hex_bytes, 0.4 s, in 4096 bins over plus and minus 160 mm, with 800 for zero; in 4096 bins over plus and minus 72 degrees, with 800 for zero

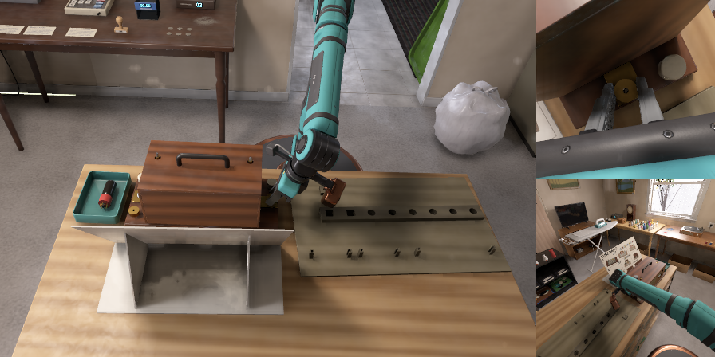R 61 906 803, -42 90 14, 27 -2 96, 27. Camera 954, 4 72 69, 100 -5 0

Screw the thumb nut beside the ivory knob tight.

8008238037487FD9639E6
